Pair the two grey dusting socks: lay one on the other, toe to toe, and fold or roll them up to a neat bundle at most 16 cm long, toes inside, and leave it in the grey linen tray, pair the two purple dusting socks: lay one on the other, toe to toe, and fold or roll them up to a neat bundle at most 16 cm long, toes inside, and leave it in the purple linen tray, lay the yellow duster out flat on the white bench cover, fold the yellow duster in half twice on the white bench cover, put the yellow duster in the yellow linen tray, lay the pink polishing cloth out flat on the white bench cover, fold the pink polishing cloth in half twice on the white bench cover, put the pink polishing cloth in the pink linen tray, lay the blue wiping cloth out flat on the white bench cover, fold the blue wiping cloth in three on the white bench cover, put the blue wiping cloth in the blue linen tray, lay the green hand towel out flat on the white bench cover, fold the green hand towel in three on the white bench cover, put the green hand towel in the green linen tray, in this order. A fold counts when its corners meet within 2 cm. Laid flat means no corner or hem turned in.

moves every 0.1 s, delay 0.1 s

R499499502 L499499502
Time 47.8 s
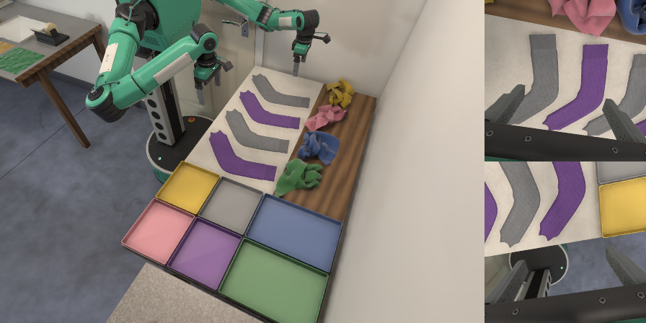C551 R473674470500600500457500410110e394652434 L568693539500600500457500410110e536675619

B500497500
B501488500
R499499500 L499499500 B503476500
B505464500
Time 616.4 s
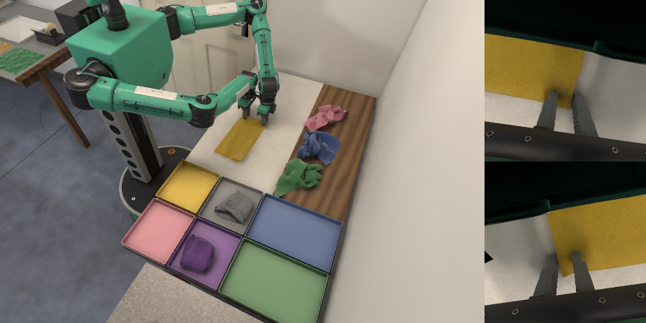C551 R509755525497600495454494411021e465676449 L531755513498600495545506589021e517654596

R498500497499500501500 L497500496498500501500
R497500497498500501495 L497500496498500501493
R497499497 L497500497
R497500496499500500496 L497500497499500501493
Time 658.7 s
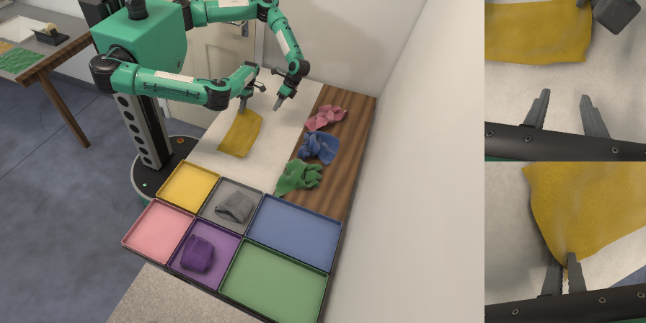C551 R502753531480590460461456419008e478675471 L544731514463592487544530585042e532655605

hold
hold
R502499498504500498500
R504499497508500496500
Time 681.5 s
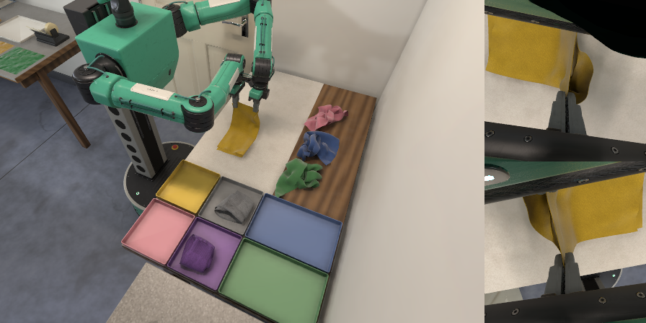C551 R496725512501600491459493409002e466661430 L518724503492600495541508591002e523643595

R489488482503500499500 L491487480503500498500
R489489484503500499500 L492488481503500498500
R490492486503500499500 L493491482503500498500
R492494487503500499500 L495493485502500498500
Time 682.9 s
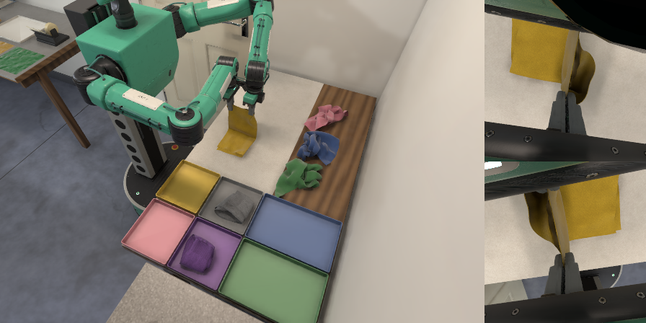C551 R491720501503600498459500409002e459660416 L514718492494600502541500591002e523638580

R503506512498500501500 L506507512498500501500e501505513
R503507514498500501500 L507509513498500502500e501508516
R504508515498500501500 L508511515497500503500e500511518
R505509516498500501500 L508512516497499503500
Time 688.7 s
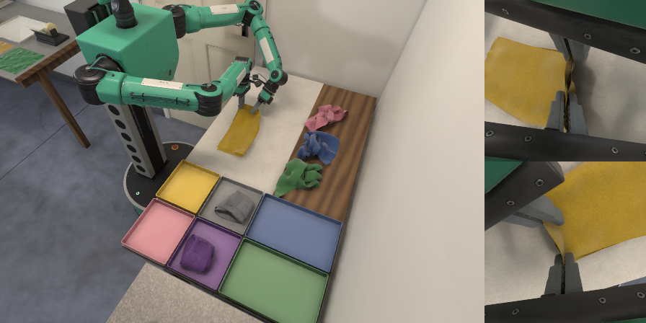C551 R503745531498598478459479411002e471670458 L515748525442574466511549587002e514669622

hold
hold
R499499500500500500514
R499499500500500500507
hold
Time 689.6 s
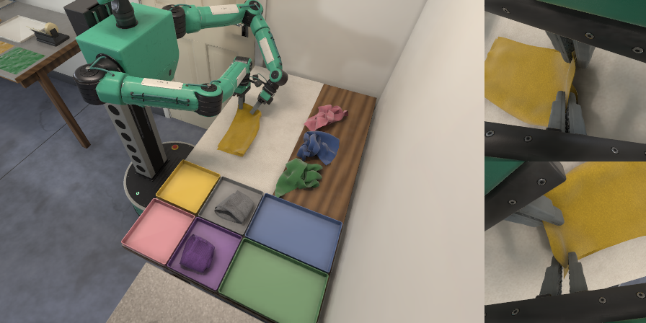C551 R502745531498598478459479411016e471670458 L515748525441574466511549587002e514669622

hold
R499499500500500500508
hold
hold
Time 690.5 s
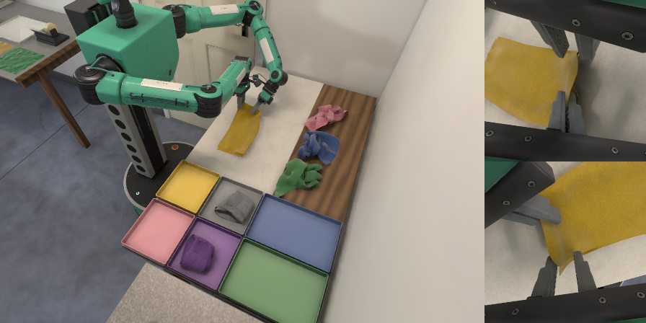C551 R502742531498598483458483411024e471670456 L515748525441574466511549587002e514669622

R493481497512500498500
R493483497510500499500
R494489498507500499500
R497495499
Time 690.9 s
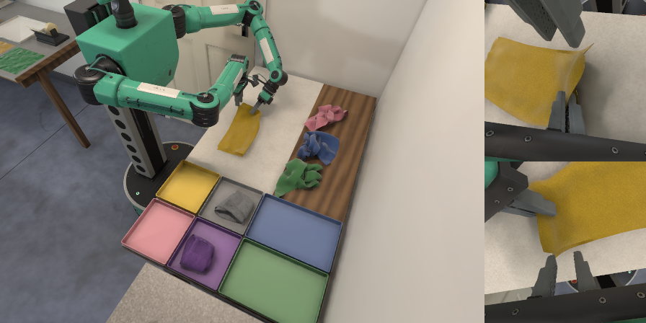C551 R499735529500600498458498409024e469669444 L515748525441574466511549587002e514669622

hold
hold
hold
L498499500501500499500
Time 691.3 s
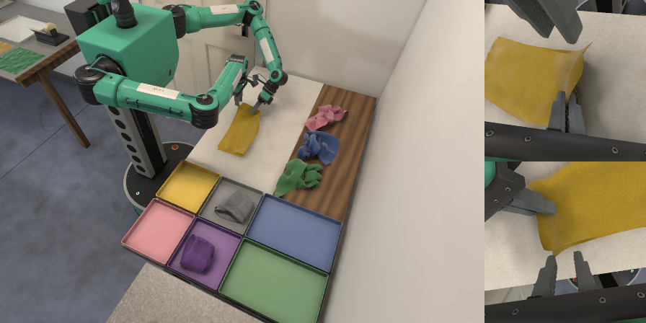C551 R499735529500600500458500409024e469669442 L515748525441574466511549587002e514669622

L498501500502501497500
R498499498 L499503500502502495500
R496499493 L500504500502502493500
R494498487500500500504 L500504500503502493515
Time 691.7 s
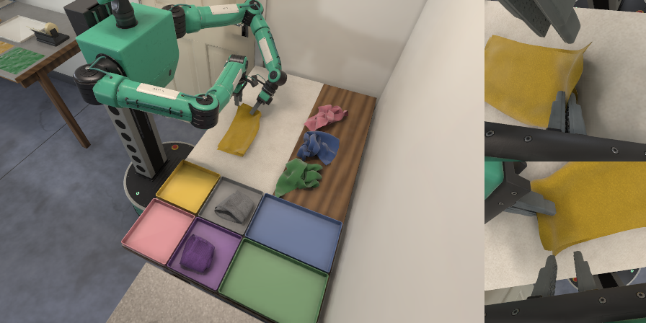C551 R499735529500600500458500409024e469669442 L515750525444577469515546587002e515668622

R492498481 L499502500502502496506
R490498476 L499500500
R489500472 L500499501500500500507
R488501470 L500498502501500499500
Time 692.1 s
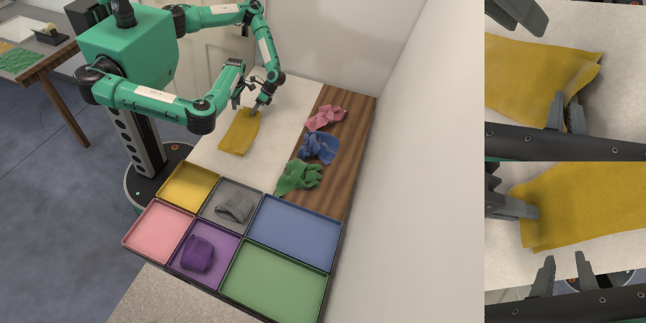C551 R496735521500600500458500409028e467668434 L515751526448580472519543588006e515668621

R488502468 L502496503502500497500
R488502466500500500503 L505494503503499495500
R488504464 L508491504505499493500
R488505463500500501497 L509488504506499491503e502485498
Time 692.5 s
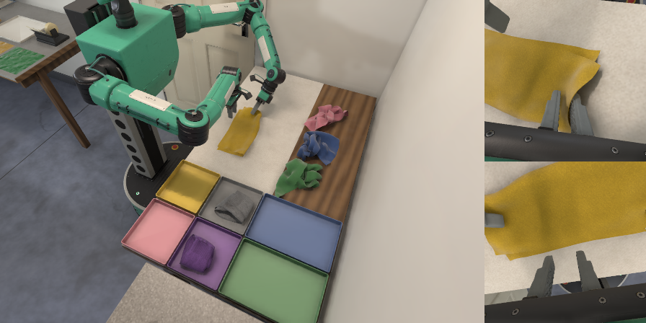C551 R491736507501600500458500409031e462668421 L517749527452584474520540590014e515666622

R489506463 L509486501507499490500e503482496
R490507464 L510484499507499489500e504482493
R491507467 L508483496507499489500
R491508469 L507482493508498488500
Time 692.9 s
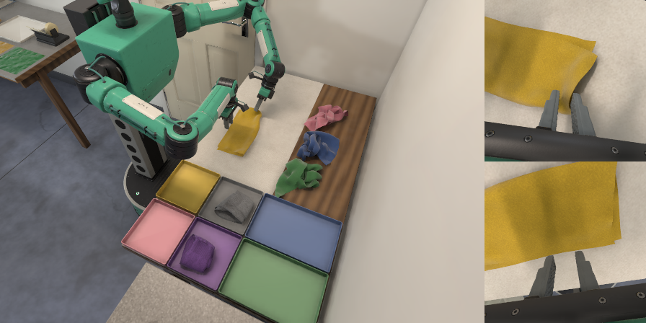C551 R487739492500600500458500409028e454668408 L521743528465592482524527593017e516659621

R493507472 L505483492507498489500
R494507475500500500505 L503485492506499490503
R495506479 L502488493506499492500
R496505483500500500496 L501491494505499494500
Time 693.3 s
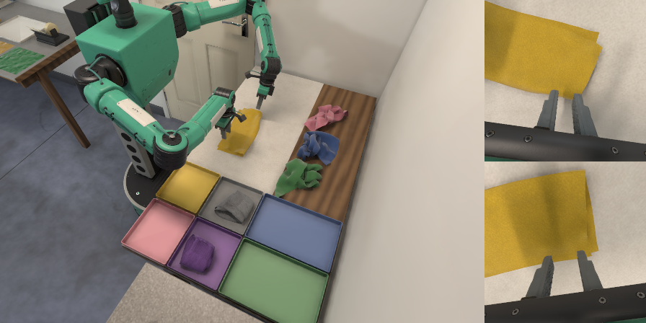C551 R485743480500600500458500409033e445670397 L524737524481598491525513596020e518651615

R498503490 L500495496
hold
L499499500
hold
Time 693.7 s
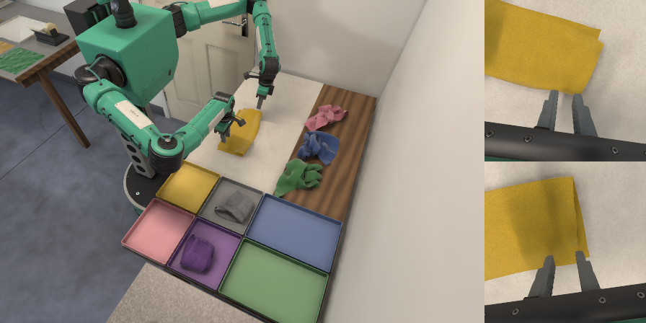C551 R484744477500600500458500409030e444670395 L524736523484598494525510596020e518650613

hold
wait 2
R498502501500500499503 L493502502500501498500
R497505502500500499496 L486506505501502497500
R496508504 L481510507502502496500e500499500
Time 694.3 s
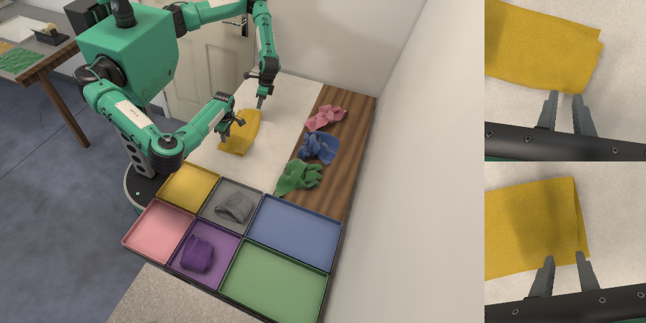C551 R484744477500600500458500409032e444670396 L523736523484599494525510596020e518650614

R497510504 L478513509502503495500
R498513504 L475517510502503494500
R498513503500500500496 L475521511502503494500
R498513503 L479523510502503495500
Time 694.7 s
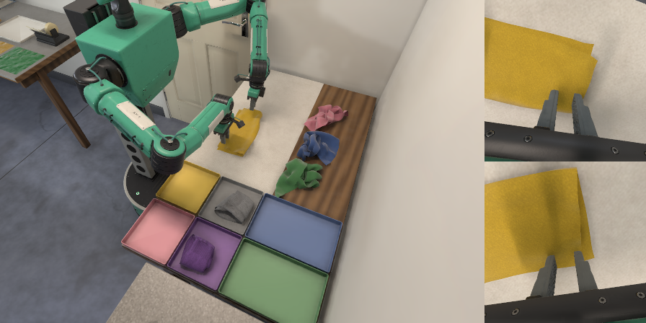C551 R484748479500600500458500409026e444673397 L515742527491600497529506595020e518651615

R499512502 L483524508502503495500
R499510501 L489521504501503495500e504507491
R500507500e500506501 L493517502501502496500
L497510500
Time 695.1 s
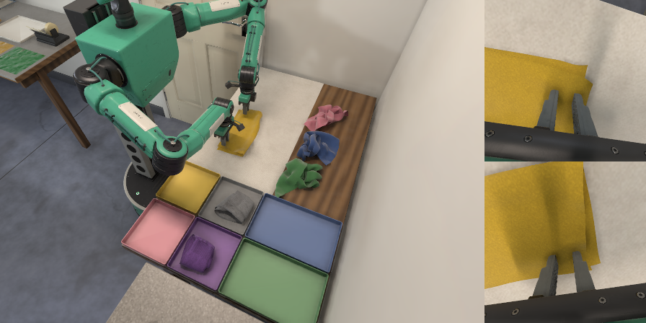C551 R483754480500600500458500409022e445676398 L508752530498600499534501594020e519655613

R498501499500500500503 Le501503496
R499500498500500500497 L498500500
R498500497500499500500 L496500499500499500500
R499500496500497500500 L494499499500497500500
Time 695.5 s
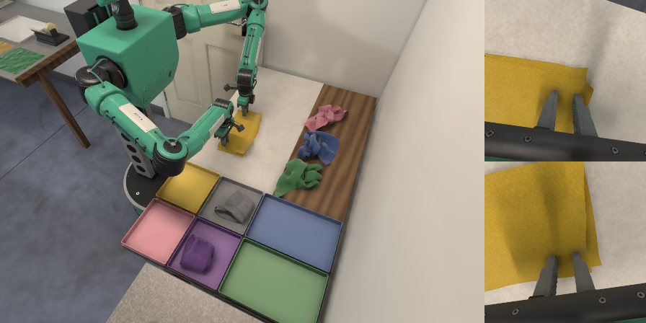C551 R483754480500600500458500409019e445677398 L507754531500600500534500594020e519656612

R498500494500496500500 L492499498500496500500
R498500493500496500500 L491499498500496500500
R498501494500496500500 L491499497500496500500
R499501495500497500504 L492500497500497500500
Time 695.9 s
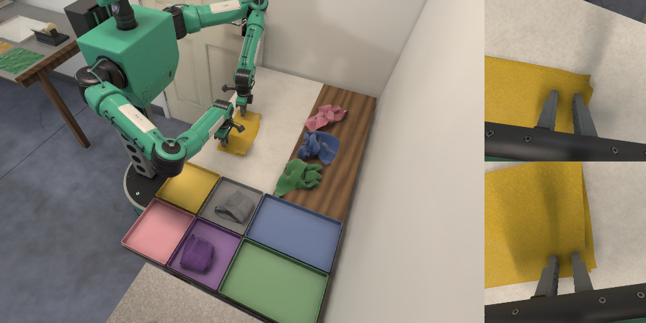C551 R483754478500600500463500407018e444677396 L504754530500600500529500596020e520657611

R499501495500498500500 L494500498500498500500
R499501496500499500497
R499499498 L498498499
R499489499 L499489500
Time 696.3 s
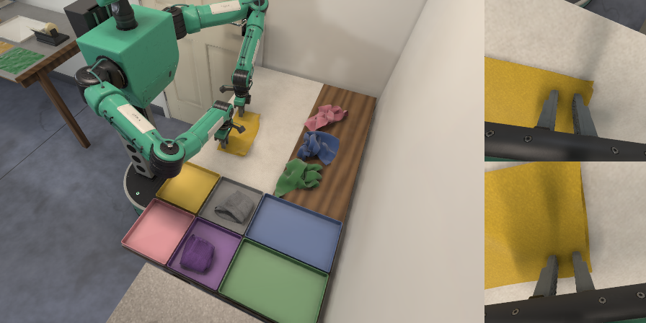C551 R483754476500600500465500406019e443676396 L503754529501600500527500596020e520657610

R499479500 L499478500
R499472501 L499472500
R498474501 L499473500
R499483500 L500482500
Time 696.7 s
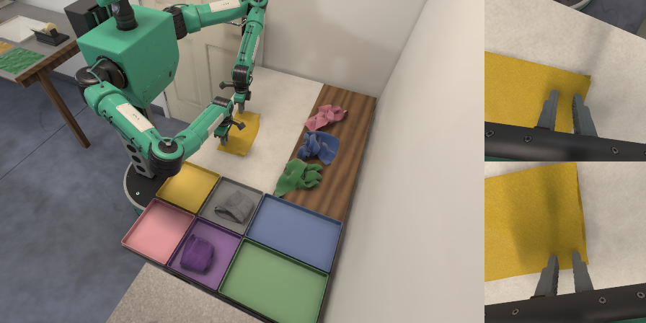C551 R483748476500600500465500406019e443673395 L503747529500600500527500596020e519653612

hold
R499499500
hold
hold
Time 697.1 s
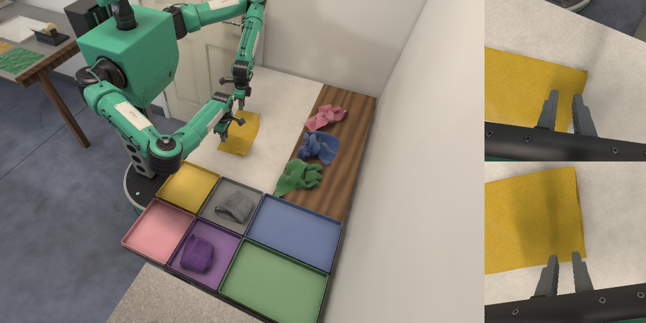C551 R483744477500600500465500406019e443670395 L503743529500600500527500596020e518651613

hold
L507496499500500500508
L516492497500500500516
L527490496
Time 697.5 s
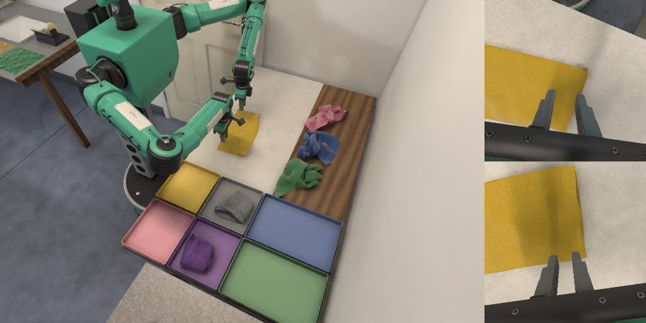C551 R483743477500600500465500406019e443670395 L505742529500600500527500596036e518651613

L533490496500500500508
L540491495
L542493494500500500508e502496494
L541497494e503498491
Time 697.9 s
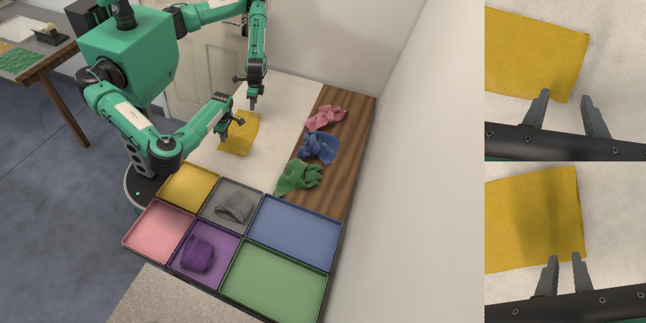C551 R483744477500600500465500406019e443670395 L520739527500600500527500596052e518650614

L537499494500500499508e504500489
L530501494
L523500495
L512501497
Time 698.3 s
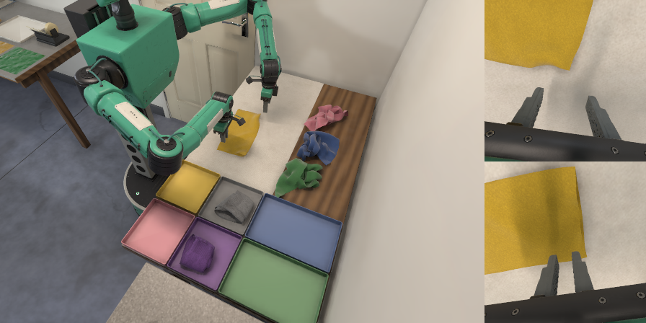C551 R483744477500600500465500406019e443670395 L536739525500600500527500596060e519650610

hold
L499499500
hold
L499499500500499500503
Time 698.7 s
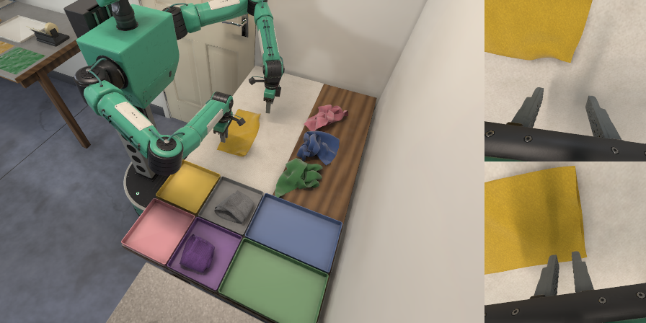C551 R483744477500600500465500406019e443670395 L537739525500600500527500596060e520650610

L497500500500496500503
L495500500500493500492
L494500500500492500500
L494500500500491500494
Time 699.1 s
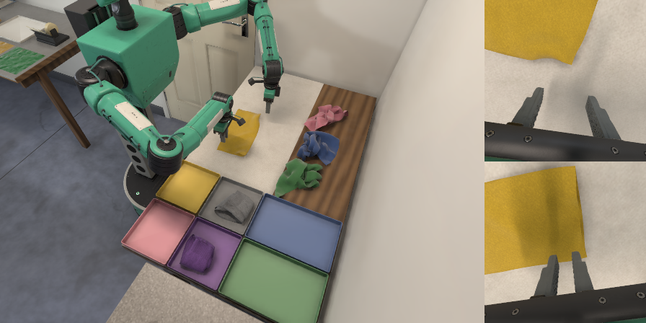C551 R483744477500600500465500406019e443670395 L536739525500600500519500598055e520650610

L493501500500490500500
L493501500500489500500
L493501501500487500500
L493501501500486500496e500498498
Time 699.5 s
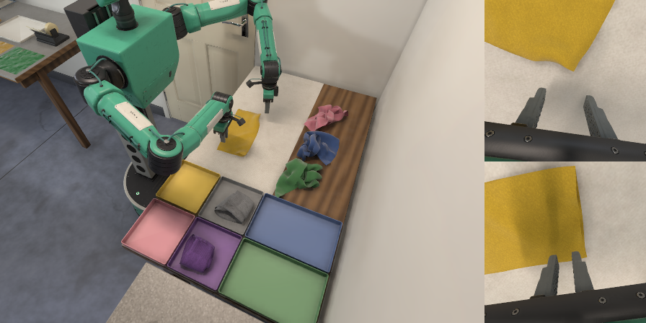C551 R483744477500600500465500406019e443670395 L534740525500600500505500600054e519651610

L493501501500486500500
L492500500500486500500
L491500501500484500500
L491502502500483500495
